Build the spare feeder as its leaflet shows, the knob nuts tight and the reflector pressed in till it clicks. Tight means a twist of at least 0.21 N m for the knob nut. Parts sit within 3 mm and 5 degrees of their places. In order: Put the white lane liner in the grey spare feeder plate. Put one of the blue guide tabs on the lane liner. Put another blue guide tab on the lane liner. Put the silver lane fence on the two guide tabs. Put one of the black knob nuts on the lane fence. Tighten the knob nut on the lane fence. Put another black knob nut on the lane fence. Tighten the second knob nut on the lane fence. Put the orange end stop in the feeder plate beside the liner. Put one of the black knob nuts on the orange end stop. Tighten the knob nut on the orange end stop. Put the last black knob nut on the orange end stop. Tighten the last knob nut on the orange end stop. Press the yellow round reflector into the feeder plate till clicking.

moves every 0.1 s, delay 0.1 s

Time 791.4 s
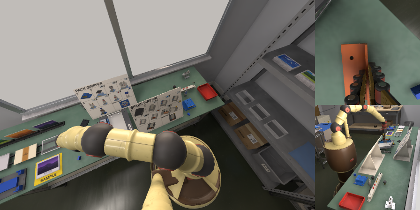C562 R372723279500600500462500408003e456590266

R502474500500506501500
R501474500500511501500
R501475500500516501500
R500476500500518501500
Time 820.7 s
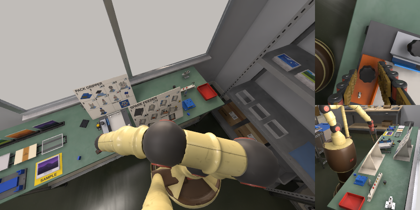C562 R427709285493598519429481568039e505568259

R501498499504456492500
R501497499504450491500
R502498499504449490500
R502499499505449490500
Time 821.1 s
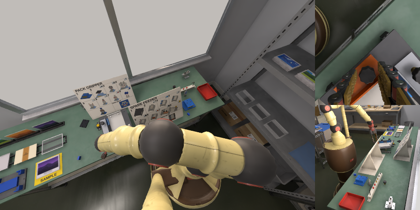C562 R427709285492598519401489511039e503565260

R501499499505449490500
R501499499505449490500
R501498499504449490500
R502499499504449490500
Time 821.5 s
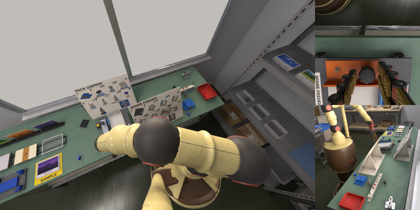C562 R427709285492598520420505440039e500563260

R500498500504449490500
R500498499505449490500
R501498499505449490500
R501498499504449491500
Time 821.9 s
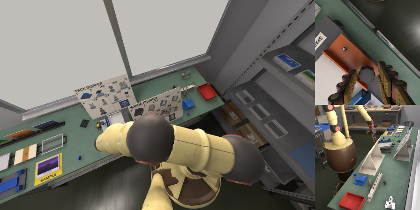C562 R427709285491598519484518403039e497560260

R501499499504449490500
R501499500505448490500
R502499500505448490500
R502498500504449491500
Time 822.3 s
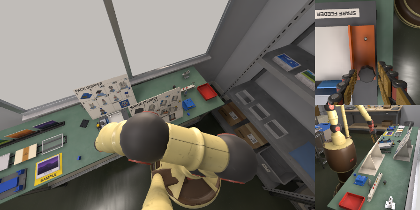C562 R427709285491598519557520420039e494558261

R501498500504449491500
R501498500505449490500
R501498500505449490500e492499501
R501498499505449490500
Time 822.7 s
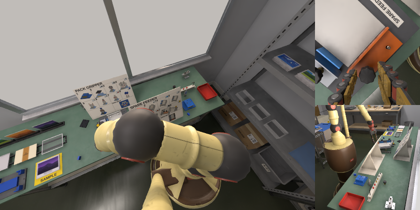C562 R427709286492598518598512482039e491556262

R501498499504449490500
R501498499504449490500
R501498500504449491500
R501499499505449491500
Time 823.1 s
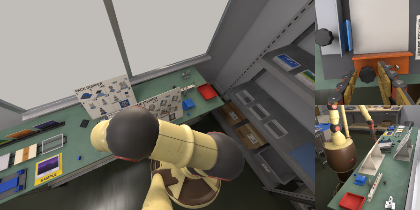C562 R427709286492598518584497554039e488554263

R501499499505451491500
R501500499503462492500
R501500500502475495500
R501500500501488498500
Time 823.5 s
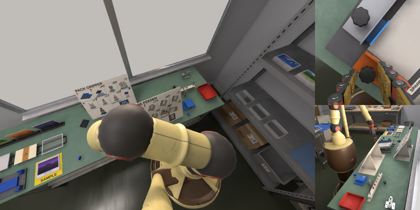C562 R427710286493598518535485592039e485552263

hold
hold
R501498499500500500479
hold
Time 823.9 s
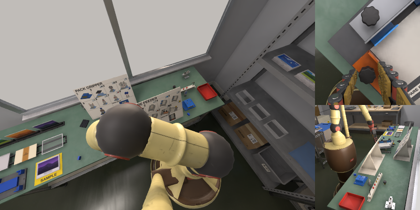C562 R427710286492598518529485594039e485552263

hold
hold
hold
hold
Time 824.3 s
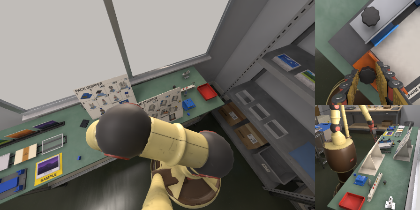C562 R427710286492598518529485595028e485552263

hold
hold
R501498499500502501500
R501498499499514503500
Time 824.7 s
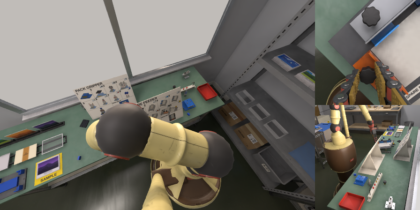C562 R427710286492598518530485594027e486552263

R501498499498527505500
R501498499497540508500
R502497499496549509500
R501497499495553510500
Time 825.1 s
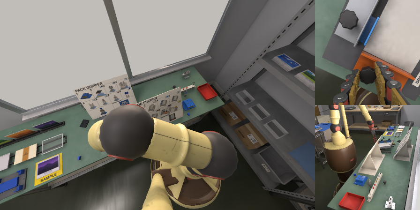C562 R427710286492598518575494566027e487554263

R502498499496553510500
R502498498496553510500
R502498499495553510500
R501498498495553510500
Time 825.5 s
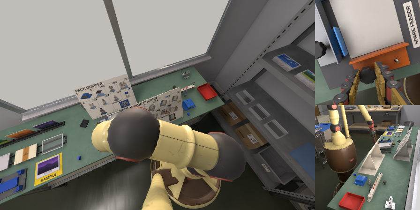C562 R427710286491598518599510494027e491556262

R501498498495553510500
R501498498495553510500
R501498499495554510500
R501498499495553510500
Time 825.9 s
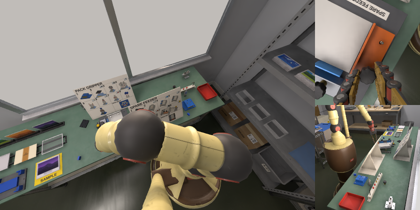C562 R427710285491598519564520426027e493558261

R501498498495553510500
R501497498495553511500
R501497498495553511500
R500497498495553511500
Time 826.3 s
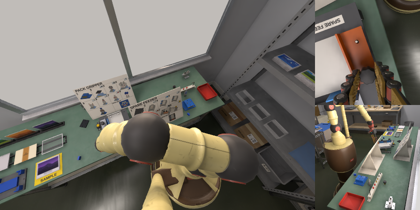C562 R427710285491598519491518402027e496560261

R500497498495553510500
R500497498495553511500
R500497498495554511500
R500497499495553511500
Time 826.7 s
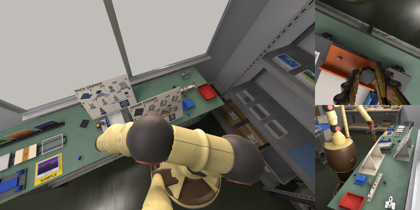C562 R427710285492598519422506437027e498562260

R501497499496553511500
R500497499496553510500
R500497499495553511500
R500497499495553511500
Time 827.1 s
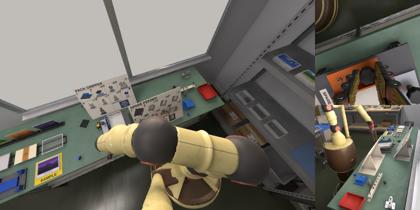C562 R427710285492598519401490510027e501564260

R500497499496552510500
R500497499496545509500
R501497499497536507500
R501497499498521504500
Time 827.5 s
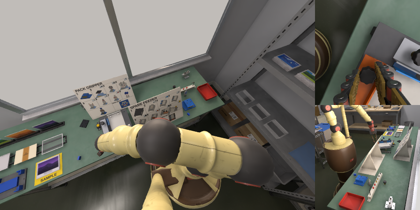C562 R427710285492598519430481569027e503566260

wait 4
R501496499
R501495499
hold
hold
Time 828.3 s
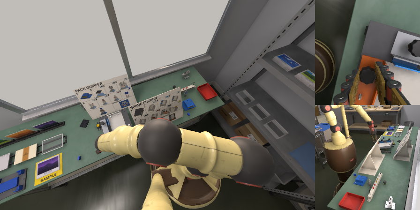C562 R427710285493598519434481573027e504566260

R502495499500500500514
R502495499500500500511
hold
hold
hold
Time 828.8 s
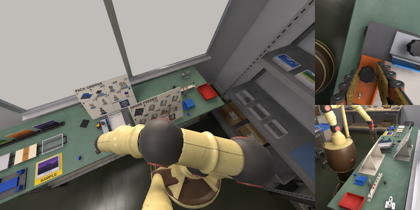C562 R427709285492598519434481573038e504566260

R501500499
R500499499501496499500
R501498499501489498500
R502497499502476496500
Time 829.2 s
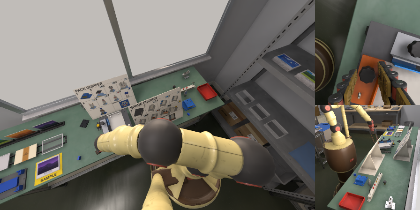C562 R427709285493598519429481568038e503566260

R502498500503462493500
R501498500504452491500
R501498499505449490500
R501498499505449490500
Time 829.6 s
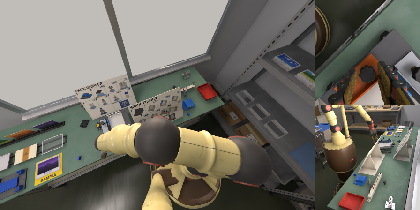C562 R427709285492598520401489511038e501563260

R502499499504449490500
R501498500504449490500
R502498499504449490500
R501498499505448490500
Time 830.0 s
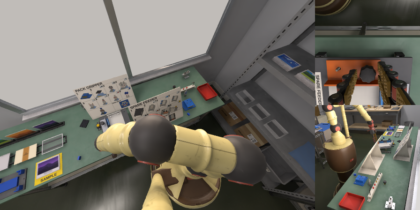C562 R427709285492598519420505440038e498561261

R501499499505448490500
R501498499504449490500
R501498499504449491500
R501498500504449491500
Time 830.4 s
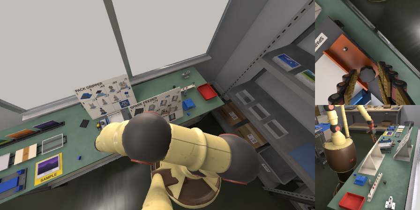C562 R427709285491598519484517403038e496558261

R502498500505449490500
R501498499505449490500
R501499498505449490500
R501498499504449490500
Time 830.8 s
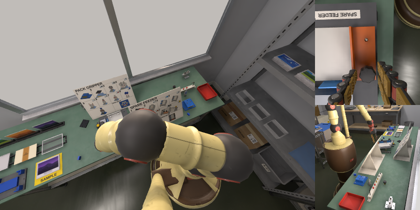C562 R427709285491598519557520420038e492556262

R501498499504449490500
R501499499504449491500
R501499499505448491500
R502498499505449490500
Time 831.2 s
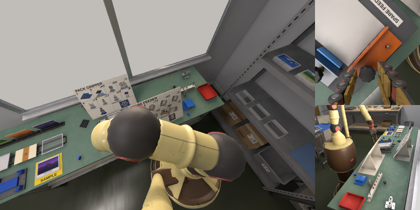C562 R427709285491598518598512482038e489554262

R501498499505449490500
R501498499504449490500
R501499500504449490500
R501499500504449491500
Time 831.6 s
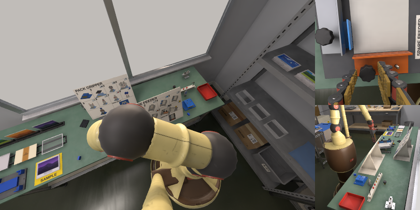C562 R427709285492598518578495562038e486552263

R501499499504449491500
R501499499504456492500
R501500500503468494500
R501500500502482496500
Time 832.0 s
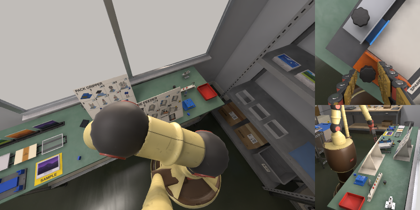C562 R427709285492598518535486592038e483550263

R501499500501493499500
hold
hold
R501498499500500500479
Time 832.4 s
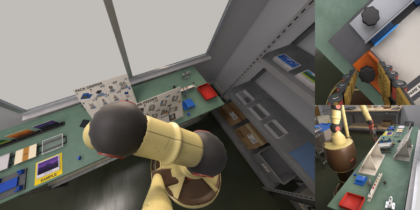C562 R427709286492598518529485594038e483550263

hold
hold
hold
hold
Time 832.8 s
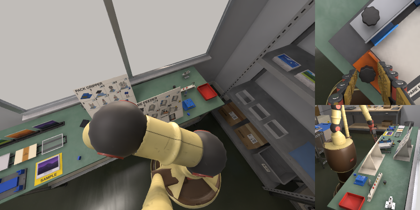C562 R427709285492598518529485594030e483550263

hold
hold
hold
hold
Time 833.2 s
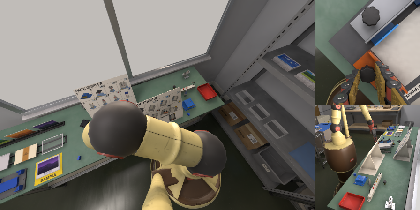C562 R427709285492598518529485594027e483550264

hold
R501498499500507501500
R501498500499520504500
R501498500497534507500
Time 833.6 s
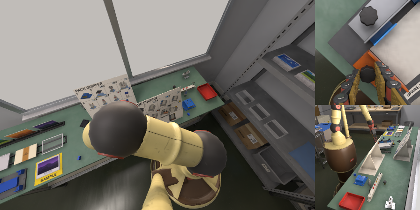C562 R427709285492598518541486590027e484551263

R501498500496545509500
R501498500496551510500
R502498499496554510500
R502498500496554510500
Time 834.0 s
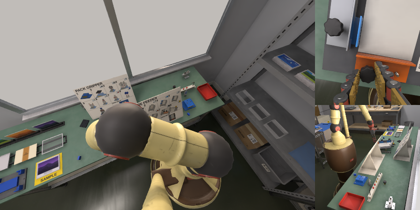C562 R427710286492598518595502532027e486552263

R502498500496553510500
R501498500496553510500
R501498500495553510500
R502498500495553510500
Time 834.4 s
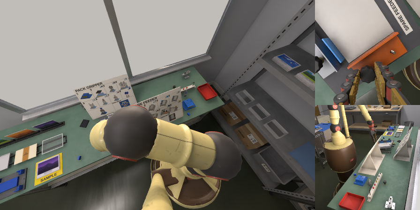C562 R427710286491598518593515466027e489554263

R502498500496553510500
R503498499496554510500
R502498499495554510500
R502498499495553510500
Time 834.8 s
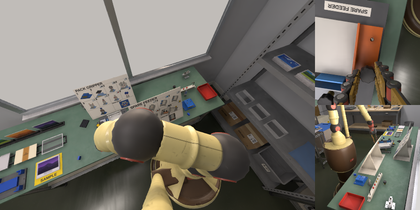C562 R427710286491598519538521410027e493556262

R502498499495553510500
R502498499495553510500
R502498499495553510500
R503498499495553510500
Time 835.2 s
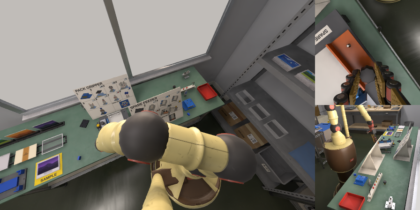C562 R427710286491598520462515409027e495559261

R503498499495553510500
R503498499495553510500
R503498499495553510500
R503498498495553510500
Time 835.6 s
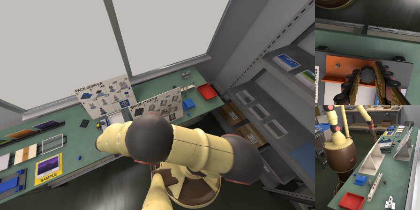C562 R427710286492598520404498471027e498561261

R503498498495553510500
R503498499495553510500
R502498499495554510500
R502498499496549510500
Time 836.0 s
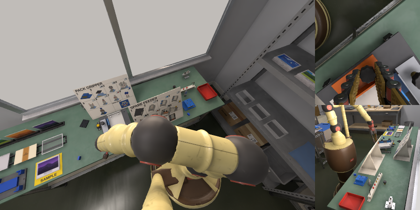C562 R427710286492598519409485538027e501563260

R501498499497541508500
R501498499498528505500
R501498499499513503500
hold
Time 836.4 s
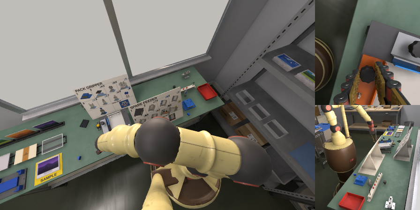C562 R427710285492598519434480573027e502564260

hold
R501498499500500500500
hold
R501498499500500500515
R501498499500500500512
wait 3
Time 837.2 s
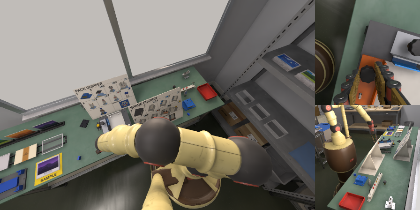C562 R427710285492598519435481573031e502564260

hold
R501497499500496499500
R502496499501489498500
R502496499502476496500
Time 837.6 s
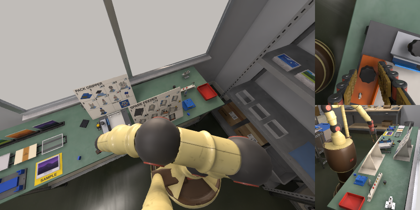C562 R427709285492598519429481568039e502564260

R501497499504462493500
R501498499505452491500
R501499499505449490500
R501499500504449490500
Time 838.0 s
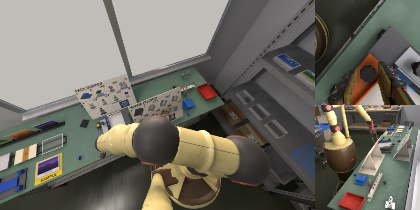C562 R427709285492598520403488520039e500562260

R501499500504449490500
R501498500505449490500
R501498499505449490500
R501498499504449490500
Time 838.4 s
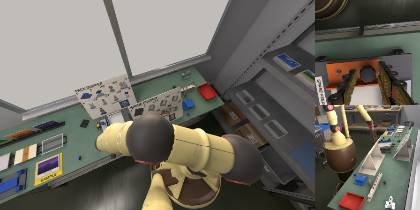C562 R427709285491598520415503448039e497559261

R501499500504449490500
R501498500505449490500
R501499499505448490500
R501498498504448490500
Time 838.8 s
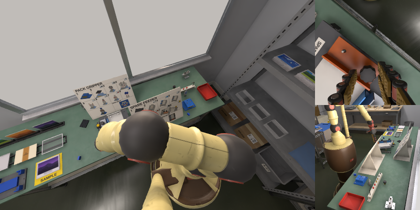C562 R427709285491598519474517405039e494557261

R501499499504449490500
R501499500505449491500
R501498500505449491500
R501497499504449490500
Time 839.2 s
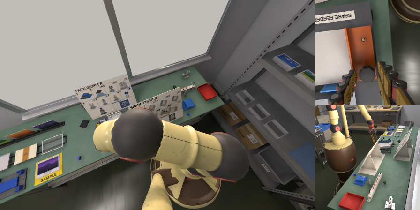C562 R427709286491598519549521415039e491555262

R501498499504449490500
R501499500505449490500
R501499500505449491500
R501498499504449491500
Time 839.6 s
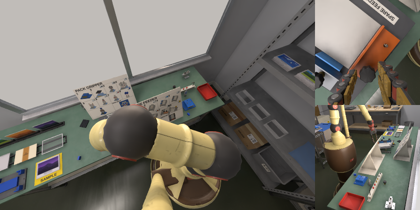C562 R427709286492598518595513473039e487553263

R501498499504449490500
R501498499505449490500
R501499499505448490500
R502499499505448490500
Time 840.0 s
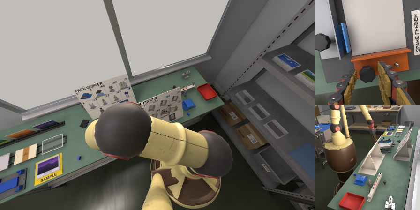C562 R427709285492598518589499546039e484551263

R501498500504449491500
R501499500503456492500
R501500500503469494500
R501500499502482497500
